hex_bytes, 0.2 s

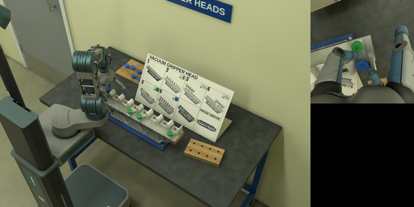R -315 1446 1525, 0 100 -1, 15 1 99, 28, tips 0 -26 155, 114 0 147, 0 22 155, -113 0 146. Base. Camera 1579, -2 71 70, 100 3 0

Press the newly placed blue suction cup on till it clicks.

7F58037F77FF7FF83DC6D8007F28027E88008018008177FE800800800800800800
